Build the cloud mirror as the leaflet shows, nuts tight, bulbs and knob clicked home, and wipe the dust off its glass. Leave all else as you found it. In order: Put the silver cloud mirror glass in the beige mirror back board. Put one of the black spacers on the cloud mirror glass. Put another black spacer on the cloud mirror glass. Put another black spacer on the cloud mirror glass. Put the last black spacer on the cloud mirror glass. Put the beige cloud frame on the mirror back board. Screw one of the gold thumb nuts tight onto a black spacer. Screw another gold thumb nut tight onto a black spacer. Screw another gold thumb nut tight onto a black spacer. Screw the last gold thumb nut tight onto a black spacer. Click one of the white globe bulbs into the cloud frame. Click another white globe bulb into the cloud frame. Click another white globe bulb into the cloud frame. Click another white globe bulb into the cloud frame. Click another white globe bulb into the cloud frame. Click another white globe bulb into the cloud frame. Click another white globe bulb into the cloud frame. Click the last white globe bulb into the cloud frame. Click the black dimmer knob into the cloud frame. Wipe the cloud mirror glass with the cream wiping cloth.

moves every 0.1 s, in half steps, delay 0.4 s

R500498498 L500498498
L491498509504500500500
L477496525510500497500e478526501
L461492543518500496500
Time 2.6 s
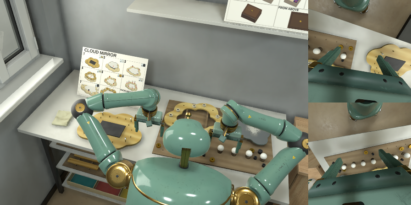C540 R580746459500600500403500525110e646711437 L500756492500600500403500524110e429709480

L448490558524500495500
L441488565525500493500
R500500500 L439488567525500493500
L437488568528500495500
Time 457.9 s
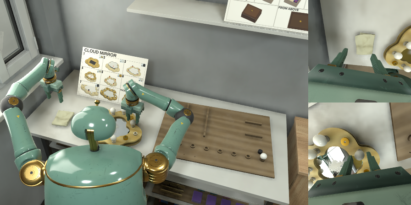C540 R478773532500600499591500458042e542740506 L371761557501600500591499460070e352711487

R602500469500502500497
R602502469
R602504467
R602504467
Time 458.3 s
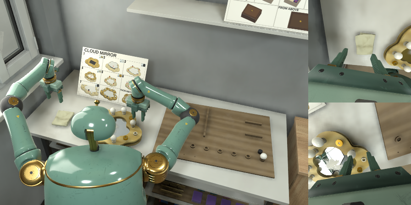C540 R488768529500600500591500458046e550738501 L371761557501600500591499460070e352711487

R602502467
R604502467
R604502467500502498504
R604502467
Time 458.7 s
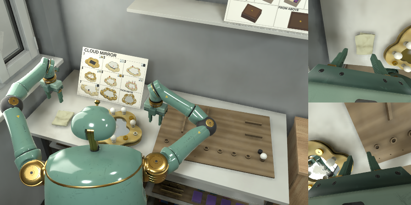C540 R510769522500600500590500457043e568739485 L371761557501600500591499460070e352711487

R604502467500500498497
R604502469
R602504469
R602504469
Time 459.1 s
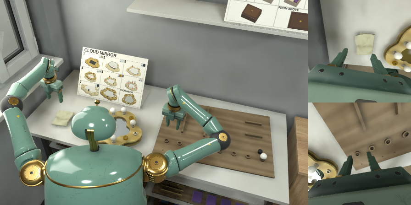C540 R533769515500600500590500457047e579741466 L371761557501600500591499460070e352711487

R602504469
R602504469498502498500e504504444
R602504469498502498504e502490446 Le504494500
R604502467
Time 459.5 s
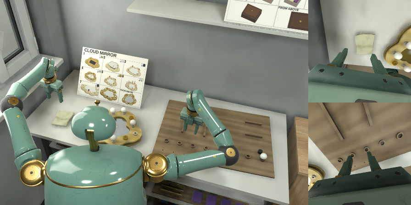C540 R558770507500600500590500457044e585746445 L371761557501600500591499460070e352711487

R604504467500500498497e497482454
R602502469
R604500467e496468470
R604500467e494462476
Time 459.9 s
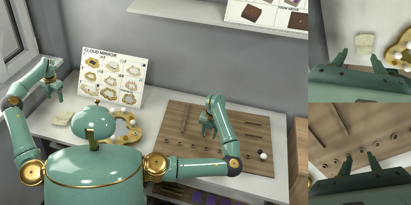C540 R577771502499600500590500456048e586746436 L371760557501600500592499460070e352710487

R604500465500502498500
R604502467
R604502469502500498505
R604502469
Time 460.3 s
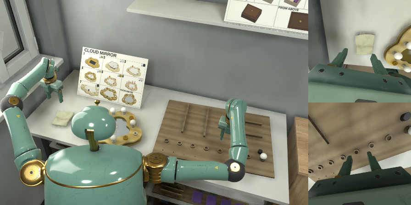C540 R599772495499600500590500456045e585742428 L371761557501600500592499460070e352711487

R600504471500502496500e501488542
R586514474498502496497
R567526479e501502540
R537536489500500498500
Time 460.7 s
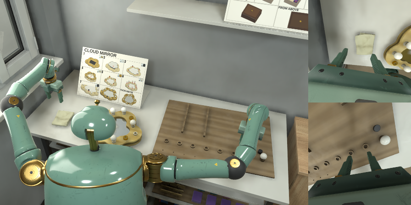C540 R622772487499600500590501456045e584737429 L371761557501600500591499460070e352711487

R516538495
R504534500
R502528500
R502522498
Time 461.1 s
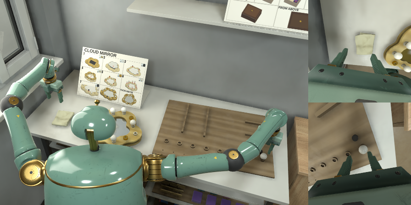C540 R640775482499600500589500455047e585736438 L371761557501600500592499460070e352711487

R500516498
R500510500
R500506500
hold
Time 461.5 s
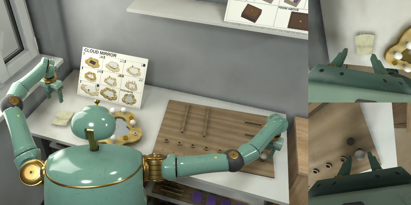C540 R642784481500600500589500455047e585738437 L371761557501600500591499460070e352710487

hold
R500498498
hold
hold
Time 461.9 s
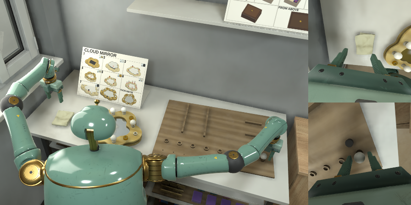C540 R642786482500600500589500455047e585739437 L371761557501600500591499460070e352710487

R500498498500500500492
hold
R500498500
hold
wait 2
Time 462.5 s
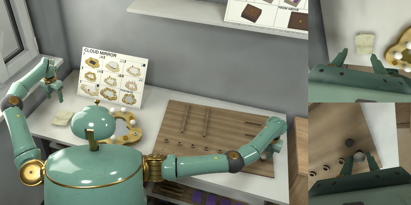C540 R642786481500600500589500455039e585739437 L371761557501600500591499460070e352710487

R500500498500500500495
hold
hold
hold
R500498500500500500489
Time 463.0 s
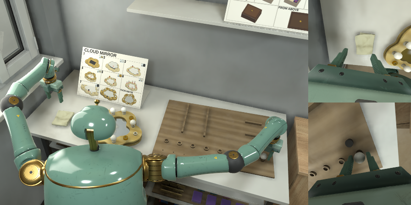C540 R642786482500600500589500455039e585739437 L371761557501600500591499460070e352710487

hold
hold
R500498498
hold
hold
